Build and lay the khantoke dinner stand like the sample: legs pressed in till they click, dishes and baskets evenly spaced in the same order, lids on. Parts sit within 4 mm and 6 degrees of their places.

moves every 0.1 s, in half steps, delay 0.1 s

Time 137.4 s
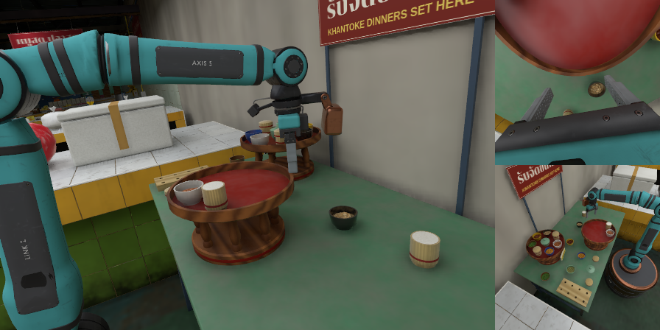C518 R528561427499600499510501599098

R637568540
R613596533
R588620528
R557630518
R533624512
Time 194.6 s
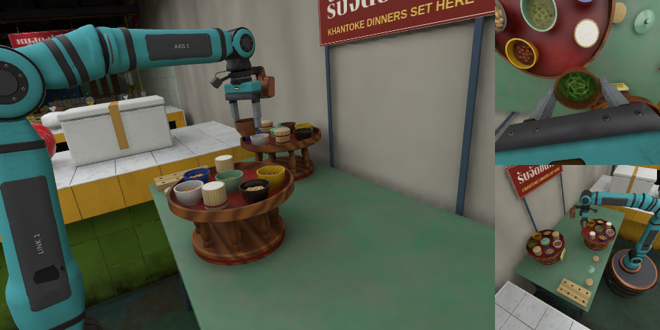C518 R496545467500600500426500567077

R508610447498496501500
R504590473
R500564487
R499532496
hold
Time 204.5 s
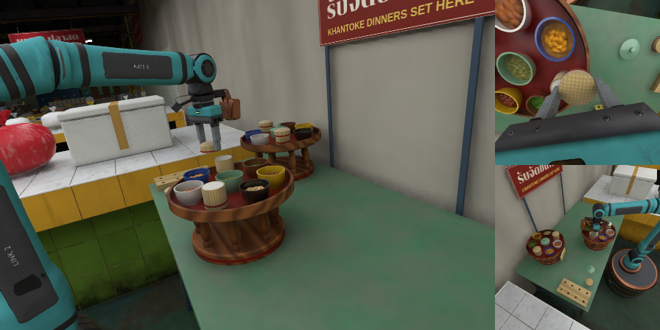C518 R468555467499600500430499572063

R528508484
hold
hold
hold
hold
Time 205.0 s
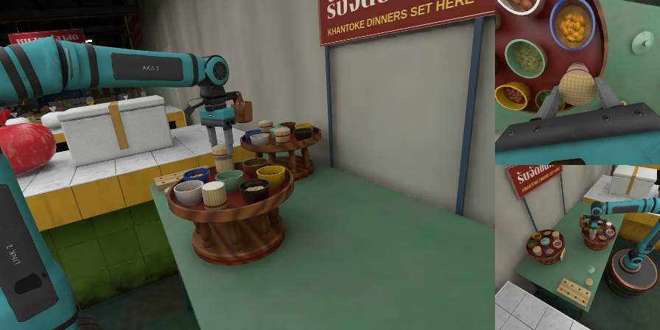C518 R474557465499600500430500572063

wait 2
R498506501502500499500
R498514501
R497520500
R499522498
R499524498
R499524498500502500500
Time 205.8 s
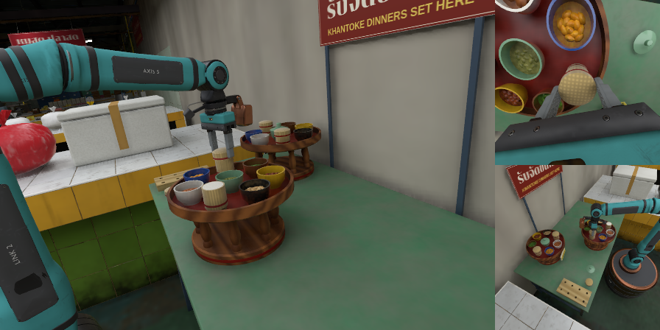C518 R474561465500600500430500572063

R499522498
R499518498
R499512498
hold
hold
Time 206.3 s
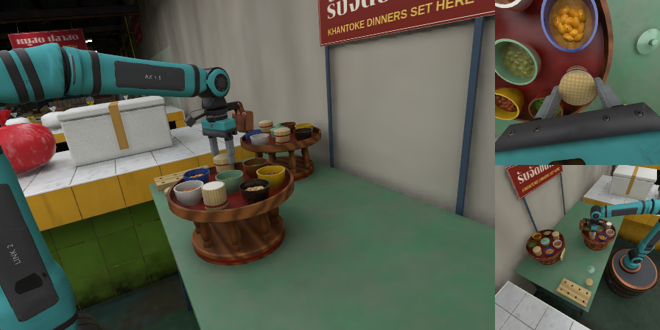C518 R474564465500600500431500572063

R499498498
hold
hold
hold
R499498498500500500514
R499498498500500500511
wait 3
R499488498
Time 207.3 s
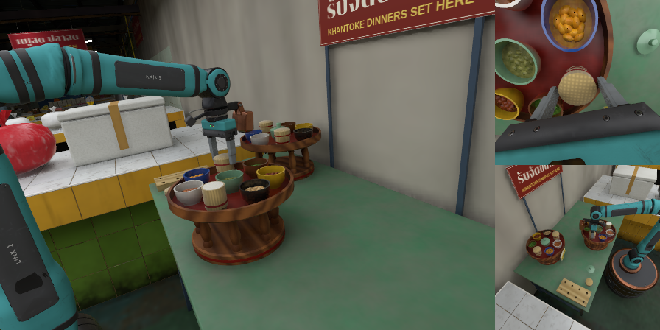C518 R474564465500600500431500572074

R499474498
R499448498
R497422500
R488424507
R477444519502500499466
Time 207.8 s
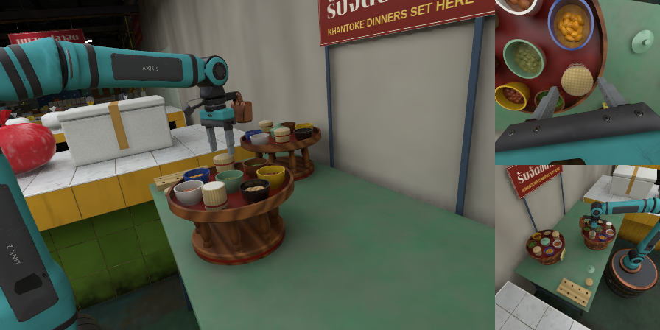C518 R473553466500600500431500572074

R451478544
R426504567
R402526589
R391538601
R385550606
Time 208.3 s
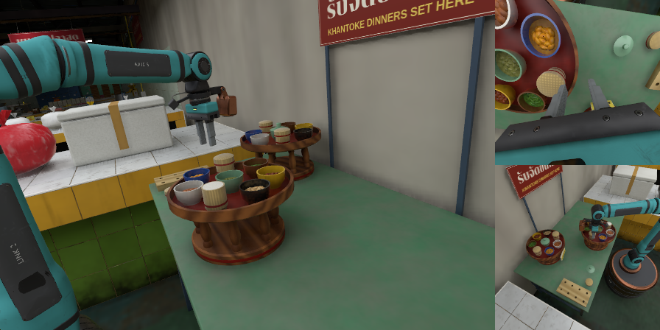C518 R457554481501600500431500572040

R385558606
R391574601
R399590592
R413612577
R429628564501500502500
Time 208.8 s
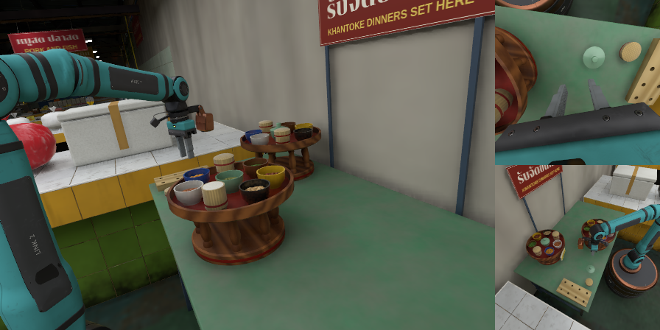C518 R436569501501600500431501572040

R449634545
R466630528
R482604513
R491576505
R496542501
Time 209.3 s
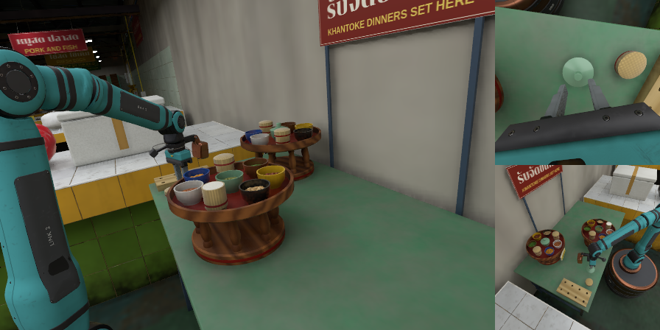C518 R427596510500600500431500572040

hold
hold
hold
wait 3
R500512497
R502526496
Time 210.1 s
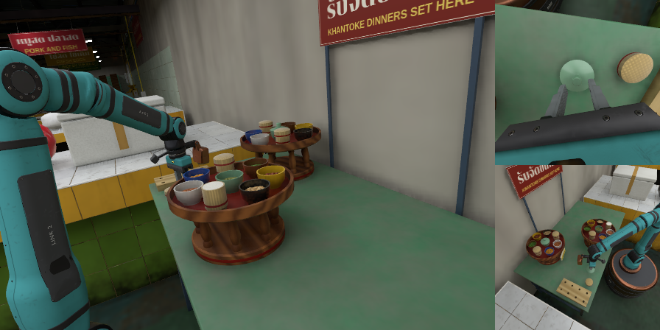C518 R426601510500600500431500572040

R502538496498498501500
R500538497
R500526497500500500500
R499510498500500500460
hold
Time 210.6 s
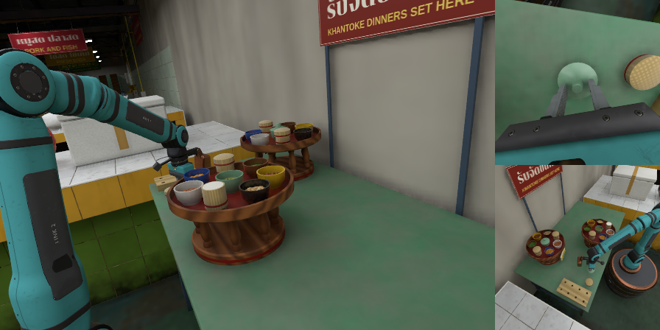C518 R427608510500600500430500572034

hold
hold
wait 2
R500476497
R502450496
R502418493
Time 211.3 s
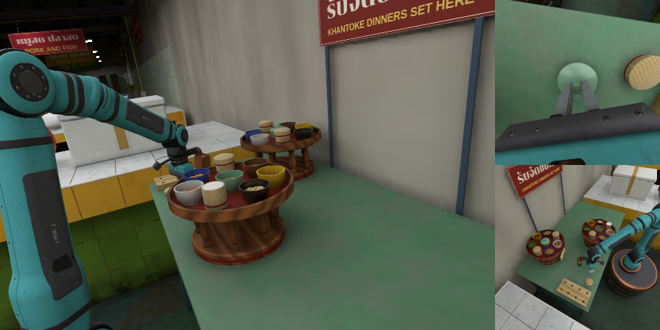C518 R427606510500600500430500572019

R505396491
R509372482
R517352473
R528344459
R539346444
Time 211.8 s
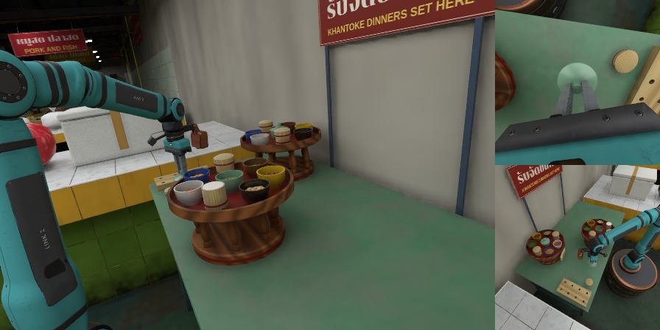C518 R429580507500600500430500572019

R551360427
R562374412
R574396395
R583416381
R591440372
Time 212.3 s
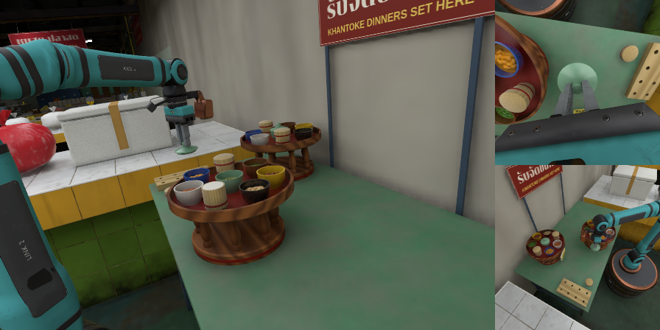C518 R444550486499600500430499572019

R595458367
R596476363
R598486361
R598500361
R596514365
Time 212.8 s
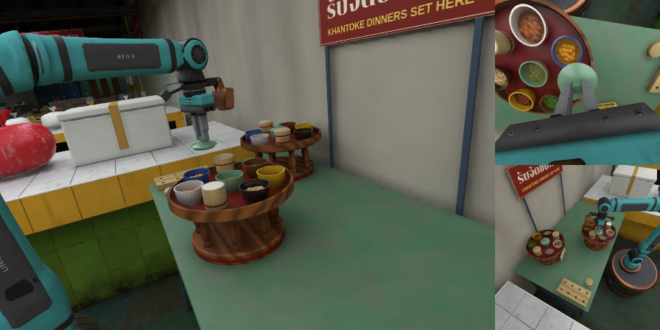C518 R465544456499600501430499572019

R583538381
R567554405
R543558439
R522550466
R507532486
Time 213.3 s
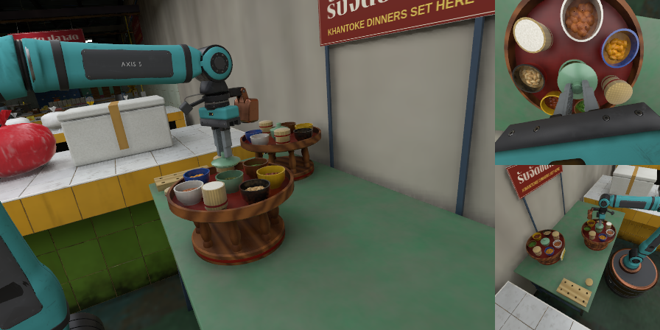C518 R479555437499600500430499572019

hold
hold
hold
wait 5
R498504501
R497512503502502499500
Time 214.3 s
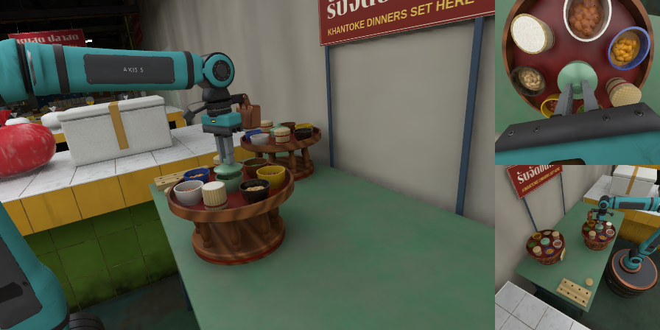C518 R479557437500600500430500572019

R497518503
R497520500
R499518498
R499516498
R499510498
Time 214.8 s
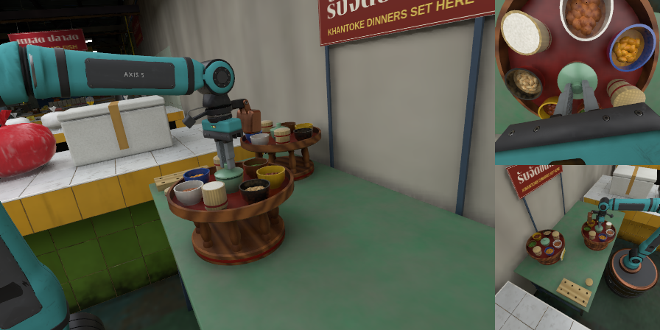C518 R479561437500600500431500572019

R499504498500500500515
hold
hold
hold
hold
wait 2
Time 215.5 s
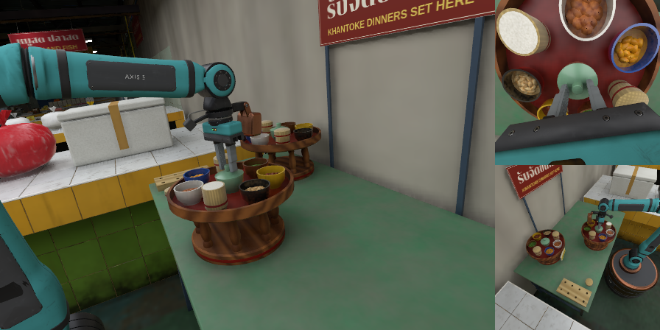C518 R479562437500600500431500572034

hold
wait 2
R497484500
R497466500
R496442501
R491430508500498500540
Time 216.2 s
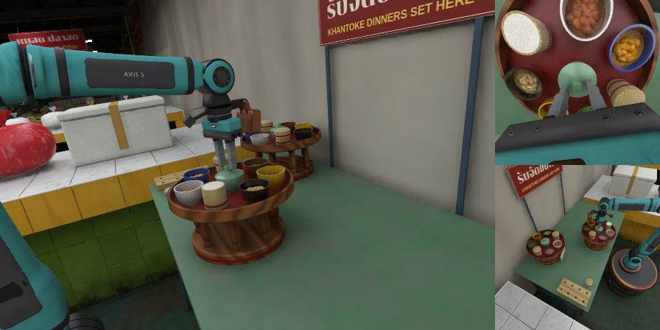C518 R479557437500600500431500572034

R474434532500494500540
R453454560500488500538
R429480590500482500500
R414502613500480500500
R403518625500478500500
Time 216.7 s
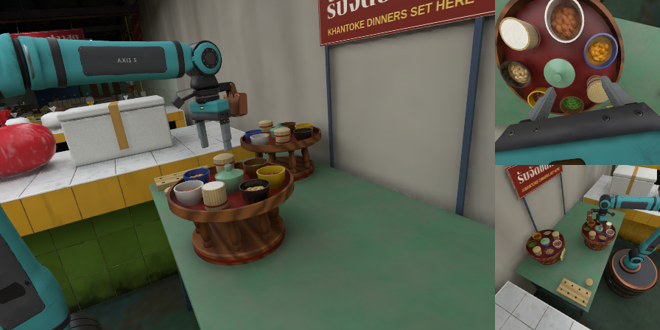C518 R468549452501600500424501565086

R399526628501476502500
R399530628501476502500
R400532627501476502500
R400534627501476502500
R400536627501476502500
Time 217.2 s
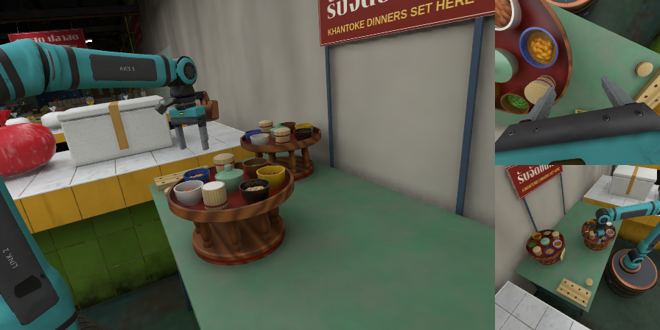C518 R446555481501600499414501550086

R400540627501478502500
R402546626501478502500
R405554623503478500500
R407562619501478502500
R410572617501478502500
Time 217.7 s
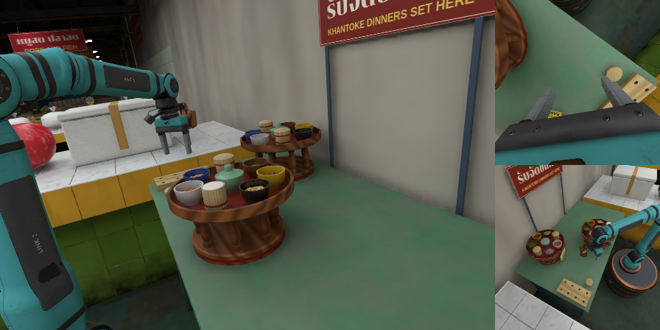C518 R425566509501600499406501534086

R413582611503480503500
R423598601503482503500
R432612588501484502500
R448618566501488502500
R463614546503492500500
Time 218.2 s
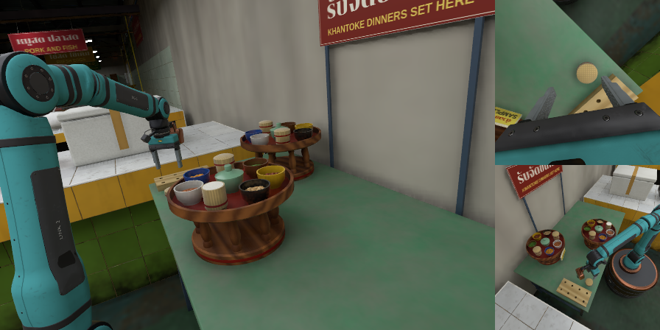C518 R408588531501600499402501521086

R481592524503496500500
R491568508
R498536501
R499514498
hold
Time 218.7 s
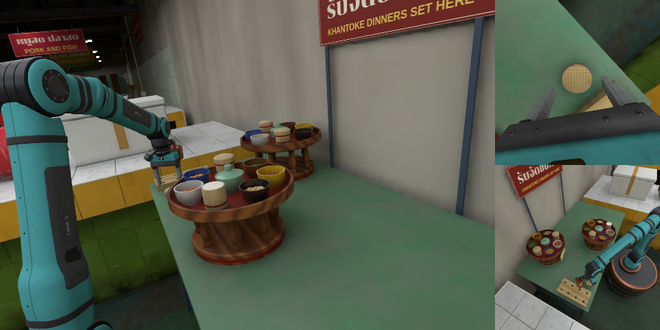C518 R406603534500600500402501519086

hold
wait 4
R500506497500498500500
R500516497
R502532496
R502542499
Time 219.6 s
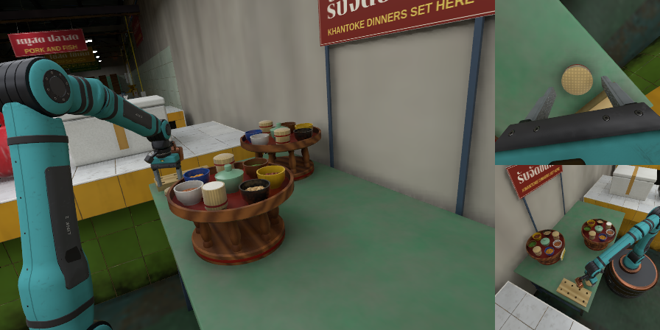C518 R406605534500600500402500519086

R500542497
R500532497
R500516497501500502500
R500504497501500502460
R499498498500500500460
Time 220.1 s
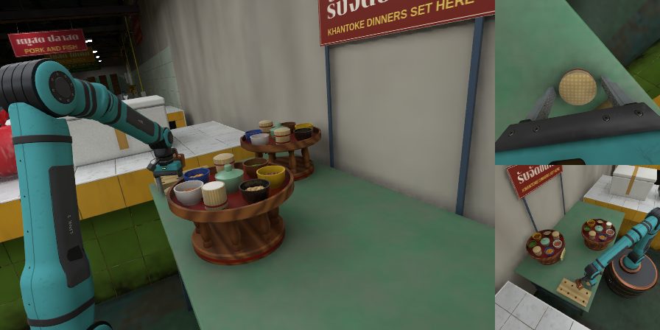C518 R406612534500600500402500519086

R499498498500500500460
R499498498500500500460
R500498497500500500490
R499498498500500500490
R499498498500500500490
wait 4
R500478497
R502454493
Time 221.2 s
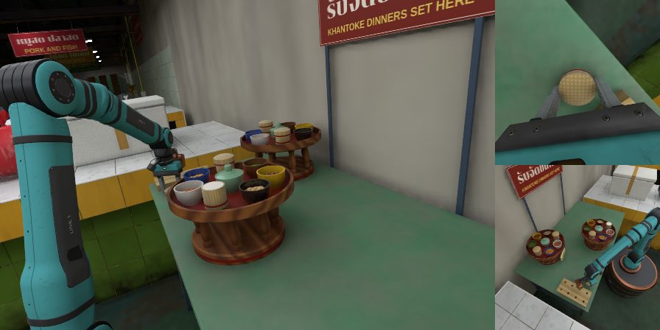C518 R406612534500600500402500519063

R506420485
R512398474
R523378452
R535368432
R545372408
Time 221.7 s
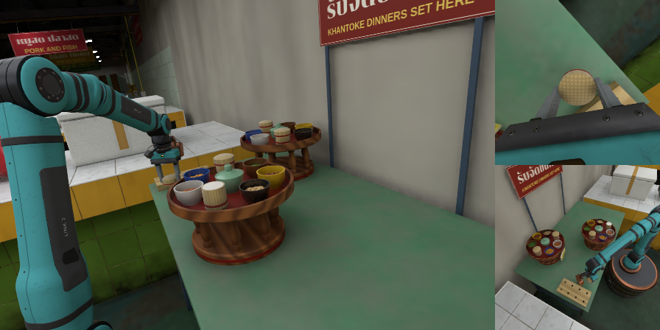C518 R408596530500600500402500519063

R555386391
R562404378
R567418368
R572430362
R574440358
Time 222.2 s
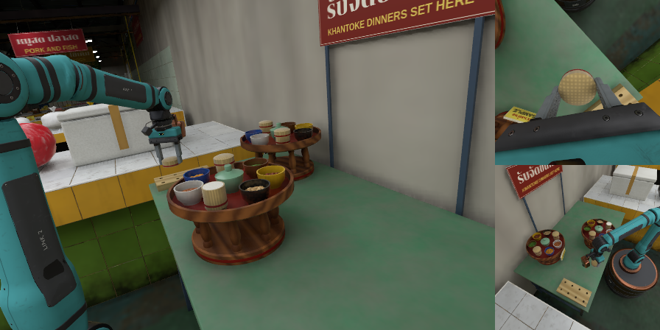C518 R422570503499600501402499519063

R574450355
R576458354
R576464351
R578468350
R578474350
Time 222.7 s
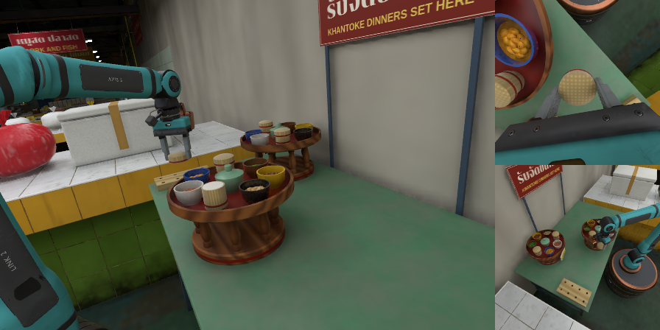C518 R437560475499600501402499519063

R578476350
R576478354
R574480355
R574482358
R574484361
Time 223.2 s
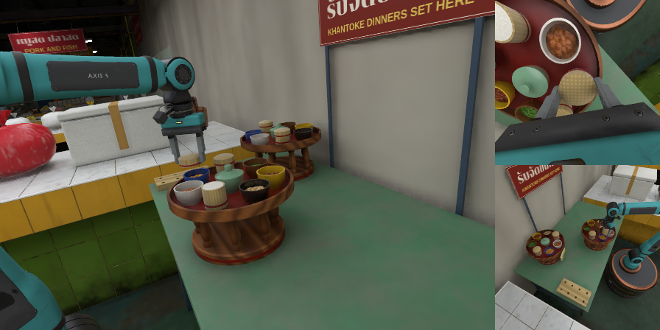C518 R456555439499600501402499519063

R571492366
R564502374
R550514401
R533522433
R517520465
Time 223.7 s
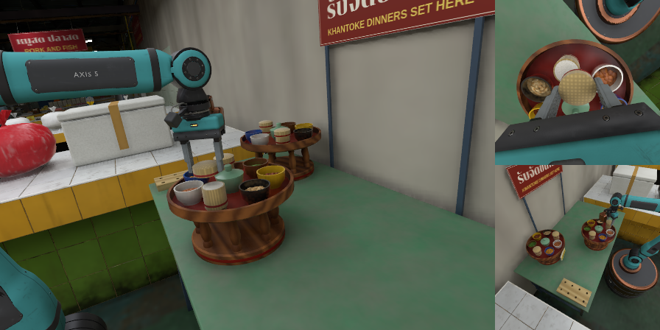C518 R469554414499600501402499519063

hold
R502504496
hold
hold
hold
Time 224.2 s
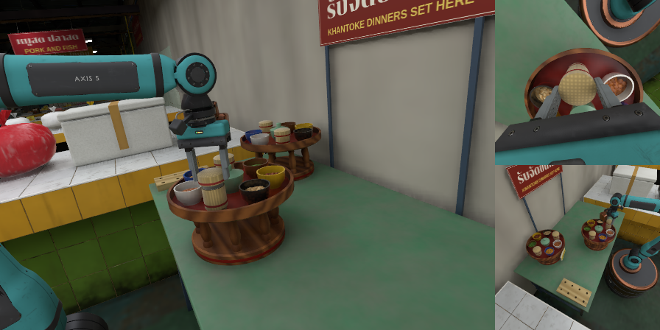C518 R472557410500600500402500519063

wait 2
R497504500
R497512500
R497518500
R497522500500502500500
R497524500
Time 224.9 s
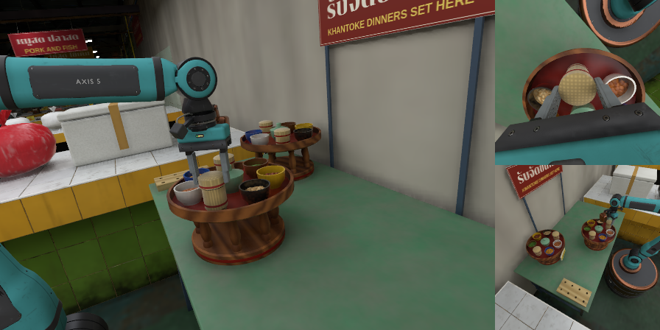C518 R471560410500600500402500519063

R499524498
R499522498502500499500
R499518498
hold
R497504500
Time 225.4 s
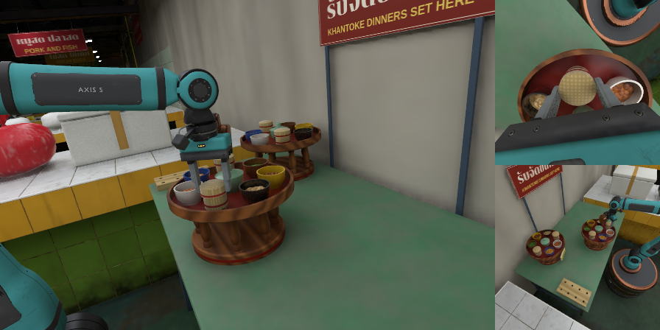C518 R471564410500600500402500519063

hold
hold
R499498498
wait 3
R497498500500500500514
R497498500500500500511
hold
hold
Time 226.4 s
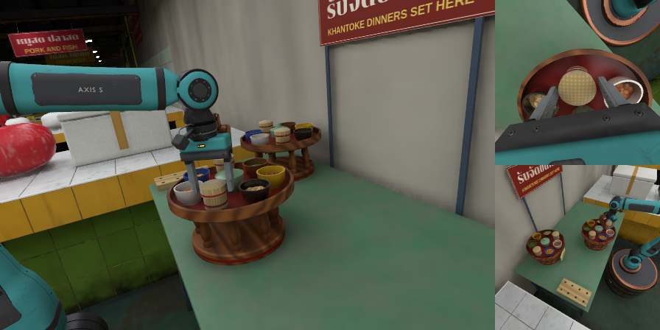C518 R471564410500600500402500519074

R499494498
R499484498
R500460500
R501426502
R504390505500500500536
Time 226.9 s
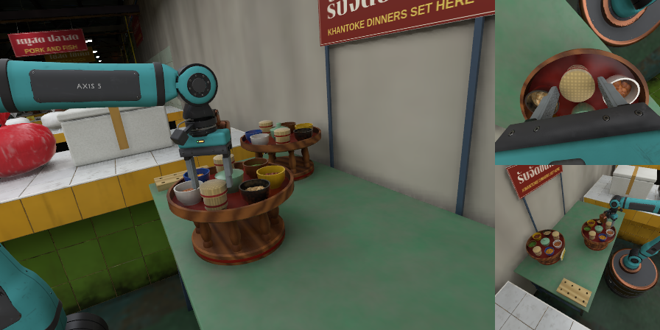C518 R472558410500600500402500519074

R506362508
R509352511
R509356511
R508378509
R505410506
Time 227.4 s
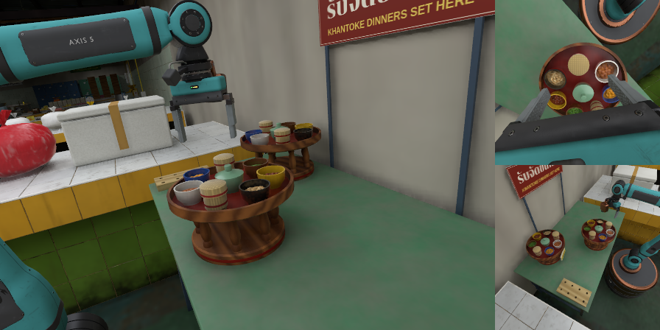C518 R473531412500600500402500519110

R503444503
R498472501
hold
hold
R499498498
